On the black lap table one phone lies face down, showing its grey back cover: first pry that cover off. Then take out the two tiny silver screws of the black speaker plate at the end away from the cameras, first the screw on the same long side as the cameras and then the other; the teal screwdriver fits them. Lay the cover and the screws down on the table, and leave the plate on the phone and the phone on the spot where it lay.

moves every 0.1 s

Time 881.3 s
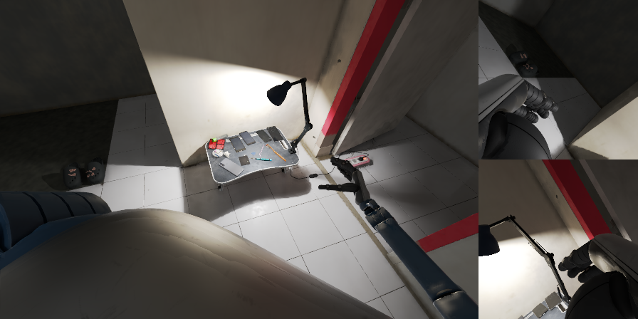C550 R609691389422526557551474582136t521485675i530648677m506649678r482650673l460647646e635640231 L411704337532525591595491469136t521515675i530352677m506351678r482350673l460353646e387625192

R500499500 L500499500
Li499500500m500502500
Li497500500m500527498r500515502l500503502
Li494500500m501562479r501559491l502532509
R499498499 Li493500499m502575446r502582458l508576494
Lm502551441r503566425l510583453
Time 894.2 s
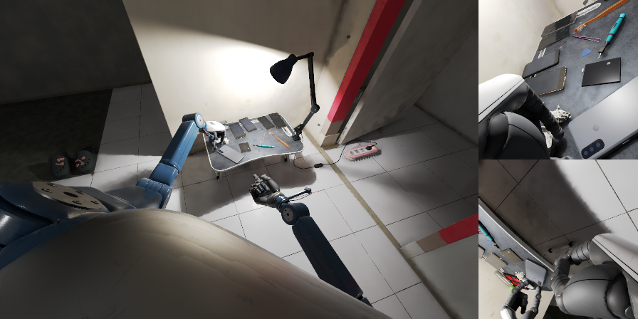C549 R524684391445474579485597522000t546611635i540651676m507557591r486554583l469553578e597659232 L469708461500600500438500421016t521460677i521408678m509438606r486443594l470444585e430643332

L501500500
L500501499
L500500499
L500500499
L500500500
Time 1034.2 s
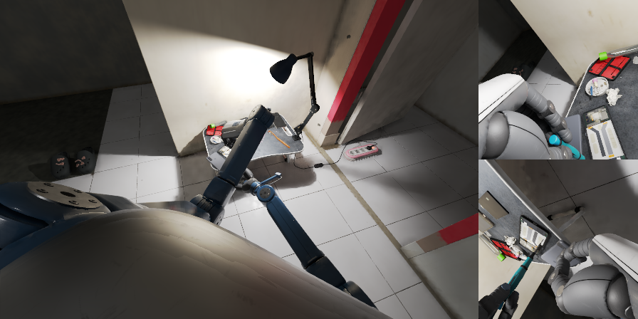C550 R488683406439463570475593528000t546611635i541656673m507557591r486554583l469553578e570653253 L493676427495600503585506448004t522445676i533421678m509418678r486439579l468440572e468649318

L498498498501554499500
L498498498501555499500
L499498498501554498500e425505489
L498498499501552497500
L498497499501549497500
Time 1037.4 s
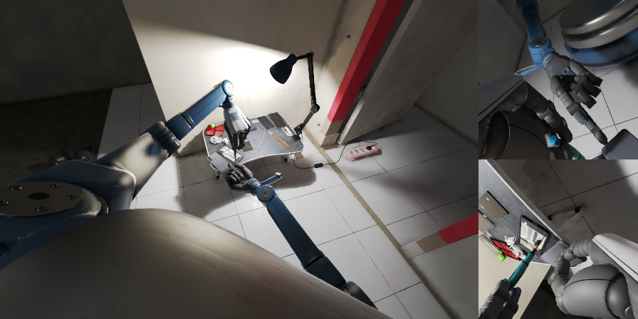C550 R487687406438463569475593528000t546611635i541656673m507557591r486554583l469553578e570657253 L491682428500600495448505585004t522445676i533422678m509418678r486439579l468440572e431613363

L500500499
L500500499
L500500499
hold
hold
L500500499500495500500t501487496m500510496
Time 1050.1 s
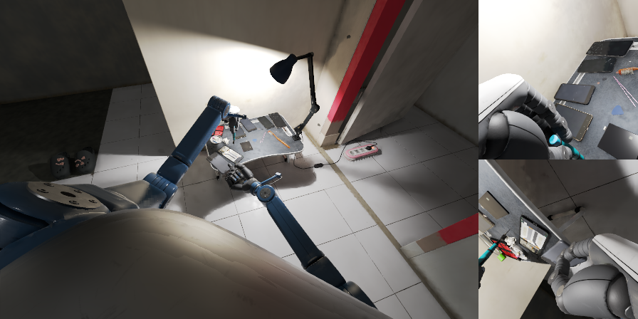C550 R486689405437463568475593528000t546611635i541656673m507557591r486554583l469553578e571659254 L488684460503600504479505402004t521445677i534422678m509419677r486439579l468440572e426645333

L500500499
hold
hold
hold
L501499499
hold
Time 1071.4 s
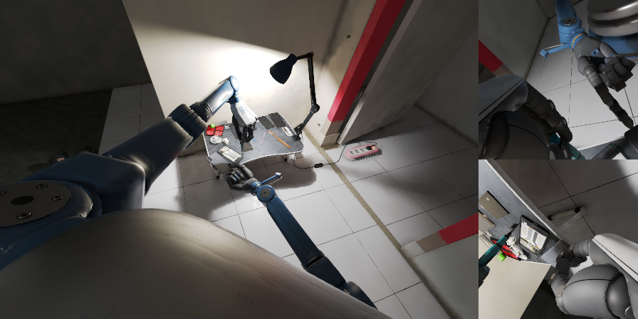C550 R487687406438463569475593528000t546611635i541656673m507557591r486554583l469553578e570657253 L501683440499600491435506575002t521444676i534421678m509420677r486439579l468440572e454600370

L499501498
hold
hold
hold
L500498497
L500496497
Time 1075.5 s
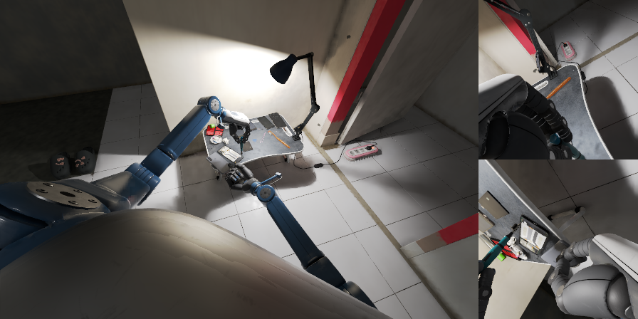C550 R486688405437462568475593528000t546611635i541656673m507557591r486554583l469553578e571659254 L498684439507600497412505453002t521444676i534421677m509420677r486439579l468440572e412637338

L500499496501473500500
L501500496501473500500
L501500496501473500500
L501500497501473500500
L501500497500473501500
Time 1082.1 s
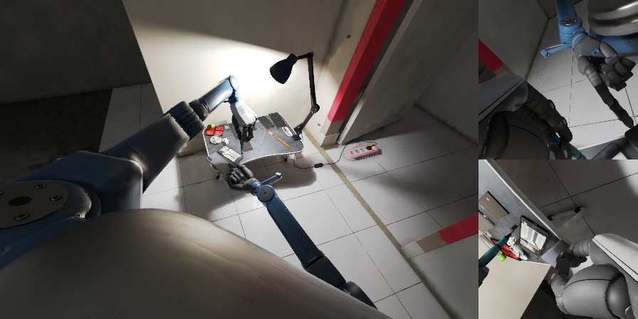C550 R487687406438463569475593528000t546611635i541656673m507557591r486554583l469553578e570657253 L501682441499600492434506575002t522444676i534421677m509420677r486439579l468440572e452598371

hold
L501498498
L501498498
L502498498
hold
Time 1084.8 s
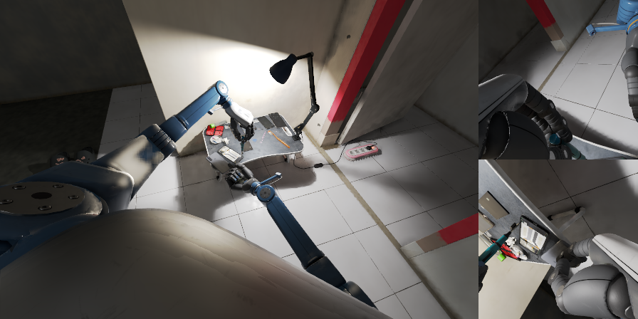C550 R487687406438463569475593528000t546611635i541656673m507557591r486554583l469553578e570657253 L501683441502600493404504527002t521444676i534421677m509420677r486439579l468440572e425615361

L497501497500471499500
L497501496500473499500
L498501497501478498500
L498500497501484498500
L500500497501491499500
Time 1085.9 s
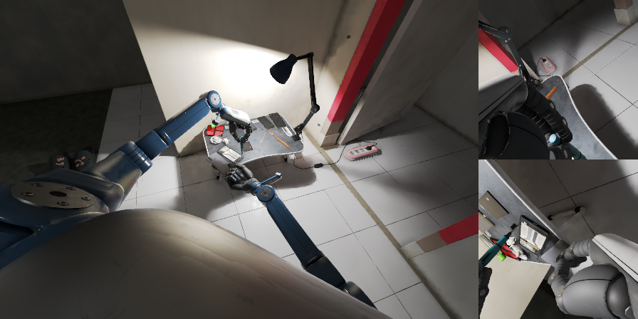C550 R486689405437463568475593528000t546611635i541656673m507557591r486554583l469553578e571659254 L499684440506600496402505479002t521444676i534421677m509420677r486439579l468440572e407623349

L501496500
L501497500
Lm499506497
hold
hold
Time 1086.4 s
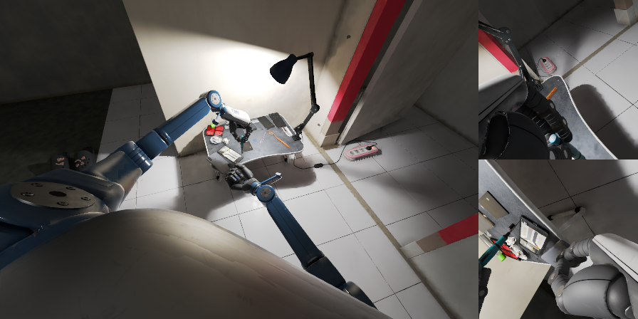C550 R486689405437463568475593528000t546611635i541656673m507557591r486554583l469553578e571659254 L499684440506600496402505479002t521444676i534421677m508421677r486439579l468440572e407623349

hold
L500499500
L501499501
hold
hold
hold
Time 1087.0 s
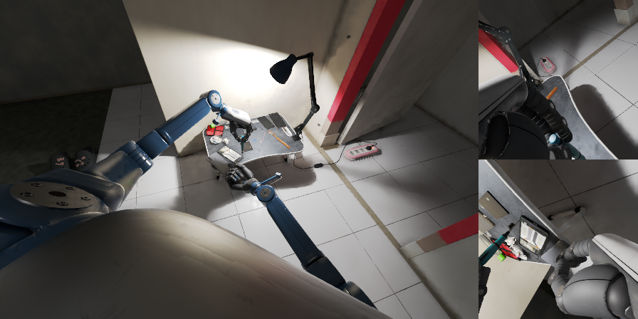C550 R486689405437463568475593528000t546611635i541656673m507557591r486554583l469553578e571659254 L499684441506600496402505479002t521444676i534421677m508421677r486439579l468440572e407623349

L500498498
L500498497
hold
L500499499
hold
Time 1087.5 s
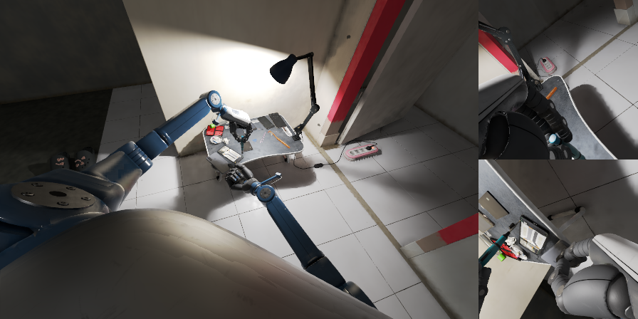C550 R486689405437463568475593528000t546611635i541656673m507557591r486554583l469553578e571659254 L499684440506600496402505479002t521444676i534421677m508421677r486439579l468440572e407623349

hold
L500499499
L500500499
L500501499
hold
hold
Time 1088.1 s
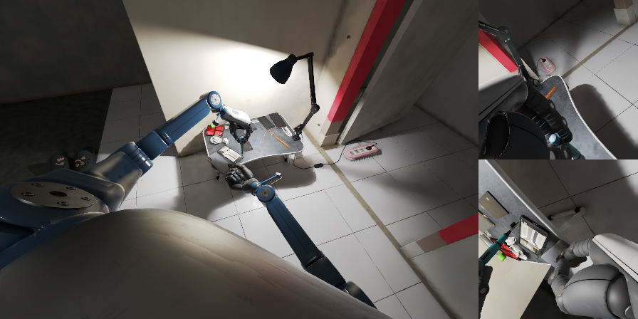C550 R486689405437463568475593528000t546611635i541656673m507557591r486554583l469553578e571659254 L499685440507600496402506479002t521444676i534421677m508421677r486439579l468440572e407624349

hold
L500497499
L500496499
L499495499
hold
L499498498
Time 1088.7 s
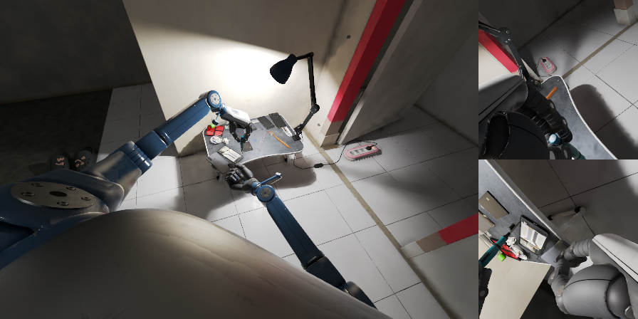C550 R486689405437463568475593528000t546611635i541656673m507557591r486554583l469553578e571659254 L499684440506600496402506479002t521444676i534421677m508421677r486439579l468440572e406623349

hold
hold
hold
L501499500
hold
hold
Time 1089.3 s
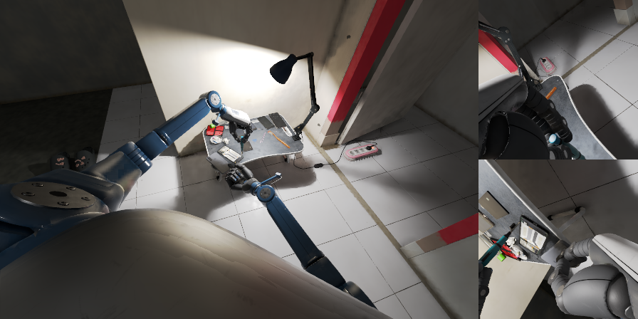C550 R486689405437463568475593528000t546611635i541656673m507557591r486554583l469553578e571659254 L499684440506600496402505479002t521444676i534421677m508421677r486439579l468440572e406623348

L500499499
L500500499
hold
L500500499
L500501499
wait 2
L500501499500495500500
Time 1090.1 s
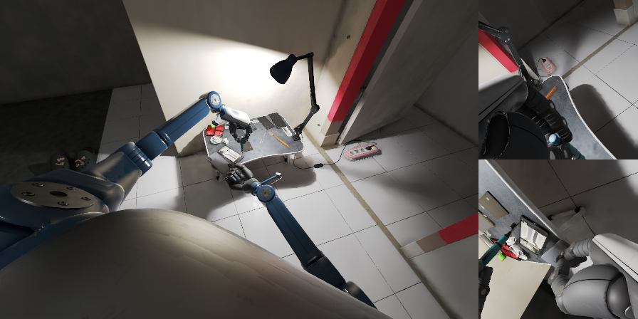C550 R486689405437463568475593528000t546611635i541656673m507557591r486554583l469553578e571659254 L499684440507600496402506479002t521444676i534421677m508421677r486439579l468440572e407624348

L499501498500488500500
L499502497500480500500
L499502497500475500500
L499501496500473500500t502488496m500505498
L499502496500473500500
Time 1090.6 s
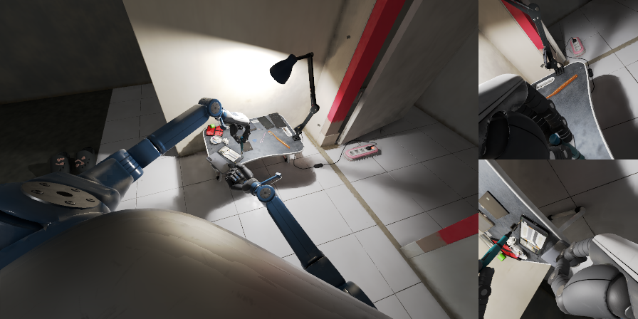C549 R492684408437462568475593528000t546611635i541656673m507557591r486554583l469553578e579654258 L504680443508600498417505444002t521444676i534421677m508421677r486439579l468440572e406622344

L500502496500473501500
L500502496500473501500
L501502496501473501500
L501501497501473501500
L501502497500473501500
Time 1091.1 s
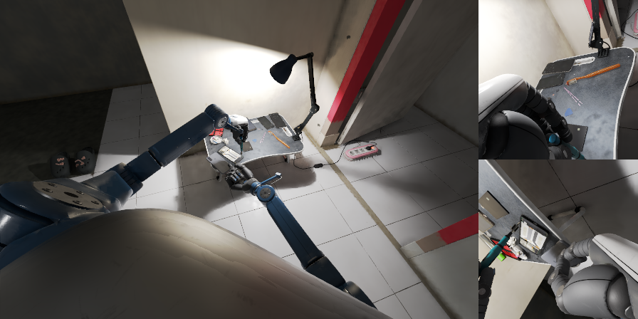C549 R492684408437463568475593528000t546611635i541656673m507557591r486554583l469553578e579654258 L504680442508600502454506411002t521444676i534422677m508421677r486439579l468440572e407631336

L501501497500473501500
L502501497501472502500
L502501498501472502500
L502501497500473502500
L502501497499473502500e536513499
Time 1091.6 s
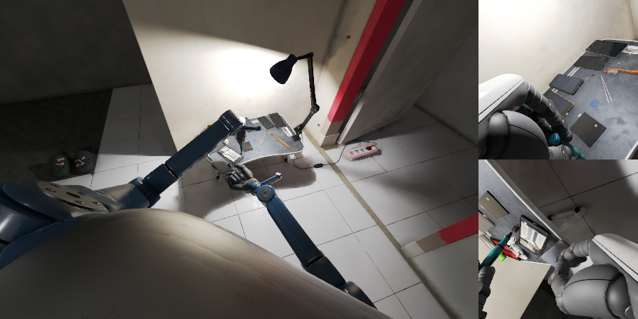C549 R492684408437463568475593528000t546611635i541656673m507557591r486554583l469553578e578654258 L504680441506600506504506400002t521444676i534422677m508421677r486439579l468440572e421642330

L503501498499473502500
L503501499500472502500
L503501498500472502500
L503501498499473502500
L503501499499473502500
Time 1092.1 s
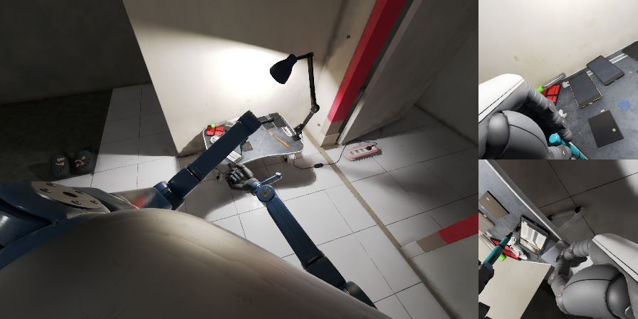C549 R488683406439462570475593528000t546611635i541656673m507557591r486554583l469553578e570653253 L502679438503600508549505413002t521444676i534422677m508421677r486439579l468440572e435645330

L503501499499472502500e543496508
L504501499500472502500
L503501500500472502500
L503501499499473502500
L503502500499473501500
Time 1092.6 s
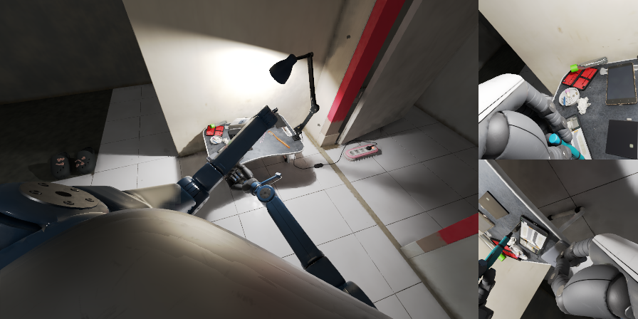C549 R492684408437462568475593528000t546611635i541656673m507557591r486554583l469553578e578654258 L506680440498600508587506451001t521444676i534422677m508421677r486439579l468440572e463643335

L503501500499472501500
L503501500499473501500
L503501500499478501500e540484506
L502501499500484501500e537488500
L502501498500492501500
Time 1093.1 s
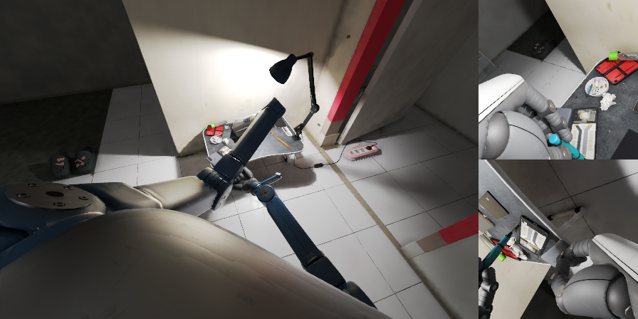C550 R488683406439462570475593528000t546611635i541656673m507557591r486554583l469553578e570653253 L504678438496600506599505489002t521444676i534422677m508421677r486439579l468440572e476635336

hold
L499502499500499501500
hold
hold
L500499499e506499499
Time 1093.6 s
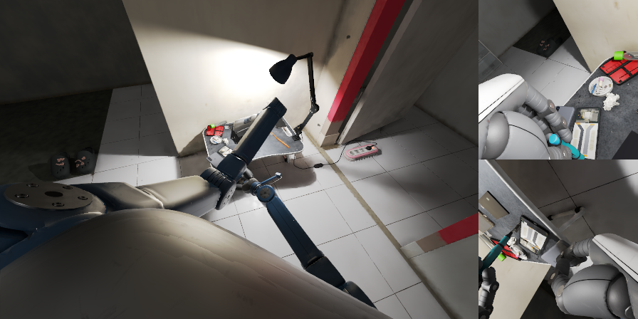C549 R492684408437462568475593528000t546611635i541656673m507557591r486554583l469553578e578654258 L507680440494600506600506494002t521444676i534422677m508421677r486439579l468440572e484635338

L500496499e508499498
L500494499e508499498
L500492500500502501500e505500498
L499494500500511501500
L498497499501522500500
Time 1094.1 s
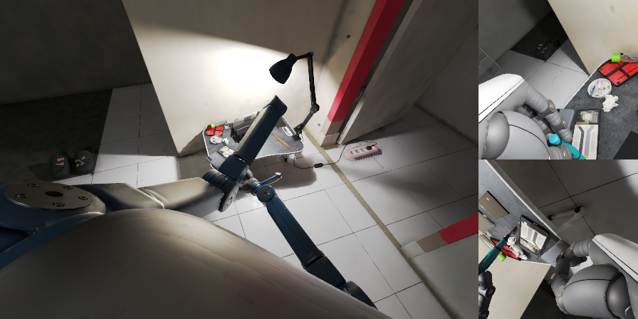C550 R488683406439463570475593528000t546611635i541656673m507557591r486554583l469553578e570653253 L504676438494600506599506484002t521444676i534422677m508421677r486439579l468440572e479635334

L496499498501536500500
L495499498501547500500
L495499499501552500500e430525480
L496498499501553499500e425516485
L496497500501553498500e424508490
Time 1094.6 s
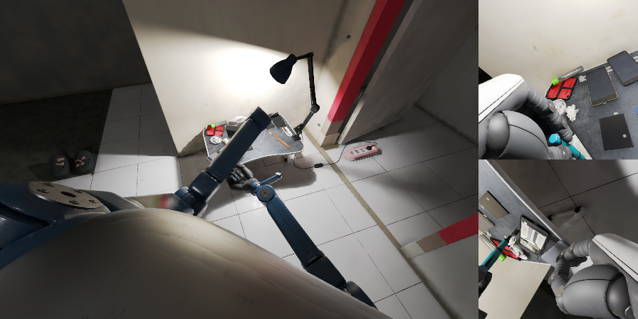C550 R488683406439463570475593528000t546611635i541656673m507557591r486554583l469553578e570653253 L502677438499600507555506416002t521444676i534422677m508421677r486439579l468440572e449648325

L496498500501552498500e425499496
L496497501501549497500
L497497501500547497500
L498497501500544497500
L498497502500542496500
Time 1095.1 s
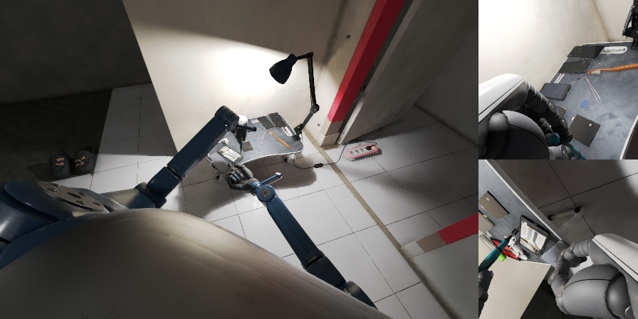C550 R488683406439463570475593528000t546611635i541656673m507557591r486554583l469553578e570653253 L501677439503600503468504405002t521444676i534422677m508421677r486439579l468440572e415642329

L499497503500540496500
L499496503500537497500
L499497503500535497500
L500496503499535497500
L501497503499535497500e503470532
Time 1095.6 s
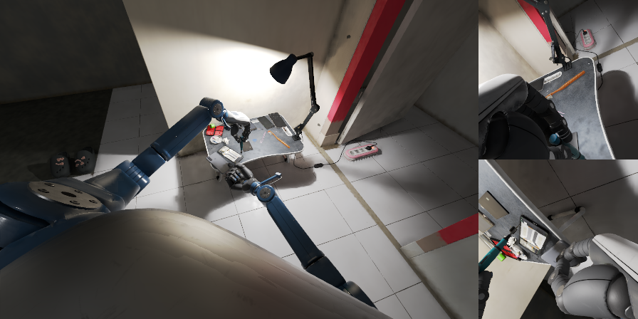C550 R487687406438463569475593528000t546611635i541656673m507557591r486554583l469553578e570657253 L500681439505600499414504448002t521444676i534422677m508421677r486439579l468440572e405632341

L501497503499536498500e511469534
L499497504499537499500
L501497503499538499500
L503496503499539499500
L504496502499538500500
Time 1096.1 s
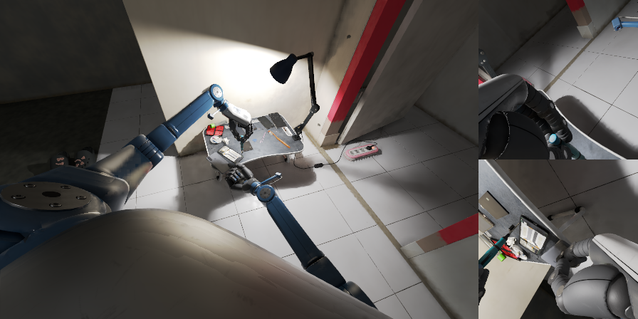C550 R487687406438463569475593528000t546611635i541656673m507557591r486554583l469553578e570657253 L501682441504600494401505516002t521444676i534422677m508421677r486439579l468440572e419618357

L504496501499536500500
L504497500499535501500
L503497500500531502500
L503497499500526502500
L501498499500520502500
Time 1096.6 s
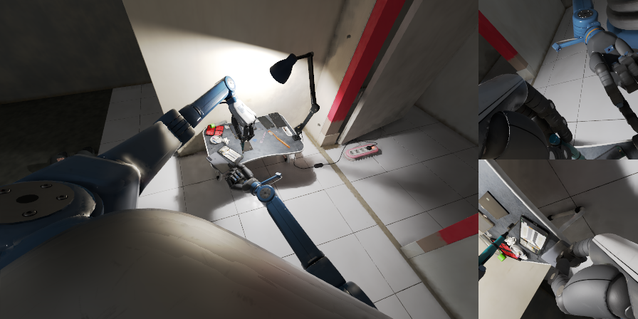C550 R487687405439462569475593528000t546611635i541656673m507557591r486554583l469553578e570657253 L502682441502600492428506569002t521444676i534422677m508421677r486439579l468440572e447603369

L502499499
L500499498500503502500
L499499497
hold
hold
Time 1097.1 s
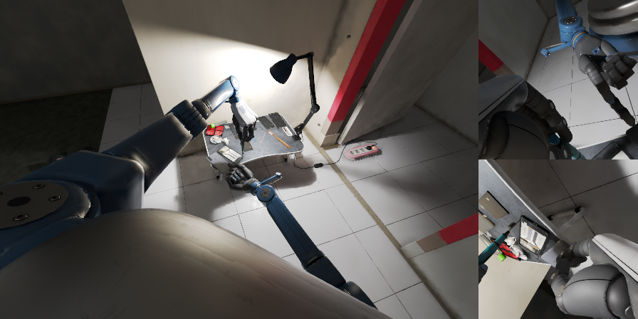C550 R487687406438463569475593528000t546611635i541656673m507557591r486554583l469553578e570657253 L502682441500600492435506576002t521444676i534422677m508421677r486439579l468440572e455597371

L500497498500500501500
hold
hold
L499497496
L498497496
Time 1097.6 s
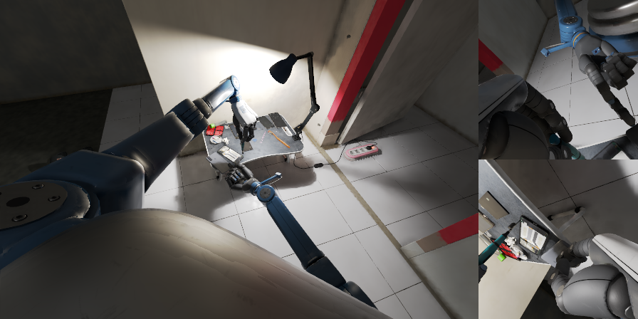C550 R487687406438463569475593528000t546611635i541656673m507557591r486554583l469553578e570657253 L502682441499600492435505576002t521444676i534422677m508421677r486439579l468440572e455597371

L498498496
hold
hold
hold
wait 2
L499497497
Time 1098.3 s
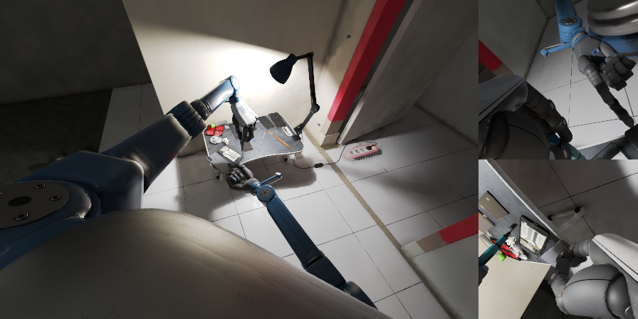C550 R487687406438463569475593528000t546611635i541656673m507557591r486554583l469553578e570657253 L502682441499600492435506576002t521444676i534422677m508421677r486439579l468440572e454598371

L499497496
hold
hold
hold
L501498498
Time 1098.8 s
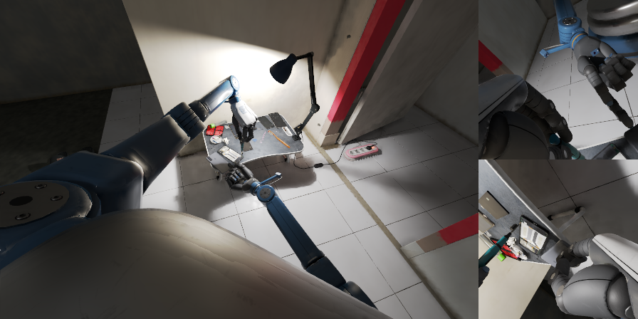C550 R487687406438463569475593528000t546611635i541656673m507557591r486554583l469553578e570657253 L501682440499600492435505576002t521444676i534422677m508421677r486439579l468440572e452599371

L501498499
L501499499
L500500498
L500501497
L499501498
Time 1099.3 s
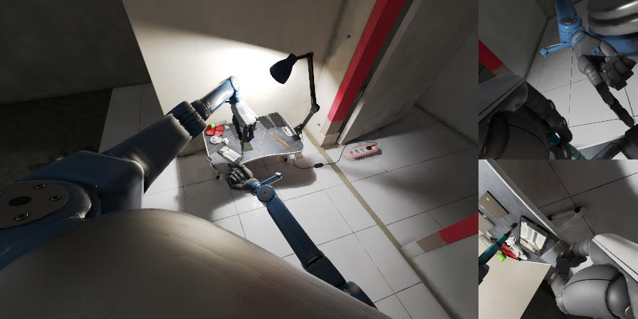C550 R487687406438463569475593528000t546611635i541656673m507557591r486554583l469553578e570657253 L502683440499600492435506575002t521444676i534422677m508421677r486439579l468440572e454598371

hold
hold
hold
L500501497500494500500
L499501497500487500500e472516494
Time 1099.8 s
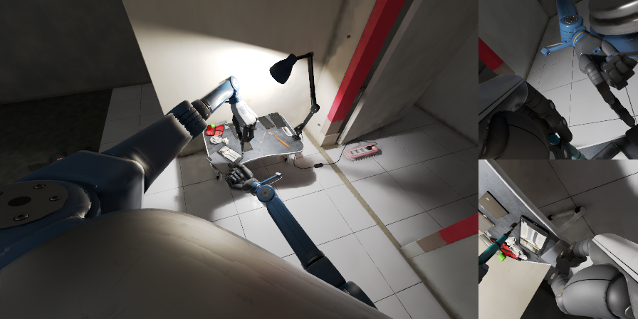C550 R487687406438462569475593528000t546611635i541656673m507557591r486554583l469553578e570657253 L502683441499600492432506573002t521444676i534422677m508421677r486439579l468440572e453599371

L497501497500480500500
L497501497500475499500
L497501497500473498500
L496501497500472498500
L497501497501472499500
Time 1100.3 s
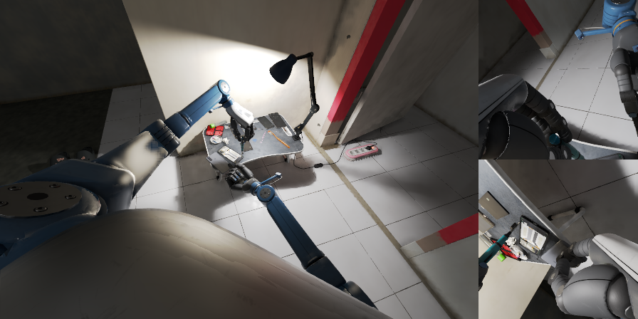C550 R487687406438463569475593528000t546611635i541656673m507557591r486554583l469553578e570657253 L501683440502600492407505537001t521444676i534422677m508421677r486439579l468440572e428613363

L497501497501472499500
L497501496500472498500t503487496i498509497m501504499e462517478
L497501497500472498500
L498501496501473499500
L499501496501473499500
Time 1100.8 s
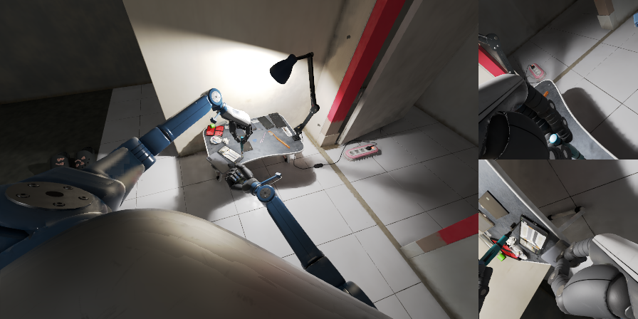C550 R486689405437463568475593528000t546611635i541656673m507557591r486554583l469553578e571659254 L498684440505600495401504485002t521444676i534422677m509420677r486439579l468440572e408622350

L499501496501472499500
L499501496500472499500
L499501495500473499500
L500502495501473500500
L500501496501473500500
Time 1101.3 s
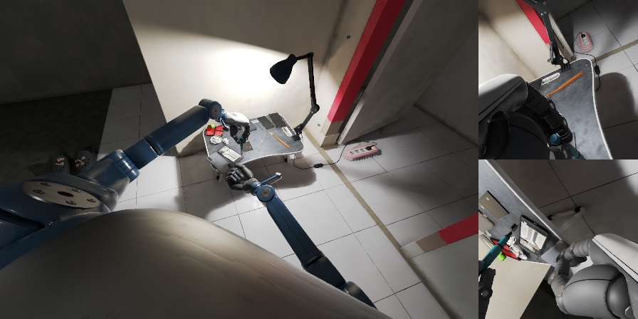C550 R486689405437463568475593528000t546611635i541656673m507557591r486554583l469553578e571659254 L498684439507600499421505438002t521444676i534422677m509420677r486439579l468440572e397626341

L501501496500473500500
L501501496500473500500
L501501496500473501500
L502501496500472501500
L502501497500472501500
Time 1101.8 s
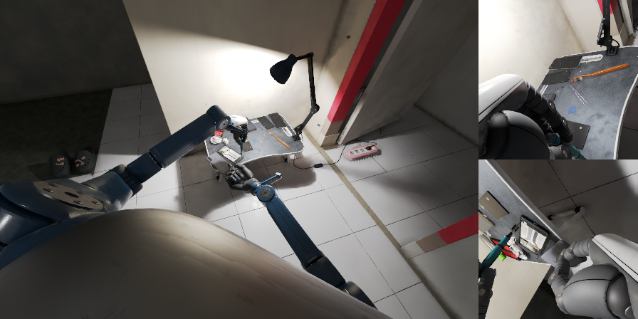C549 R492684408437463568475593528000t546611635i541656673m507557591r486554583l469553578e579654258 L504680441508600503463506407002t521444676i534422677m509420677r486439579l468440572e407631335

L501501497500473502500
L501501497500473502500
L502501497500472502500t504487496m500505498
L503501498500472502500
L503500498500473502500
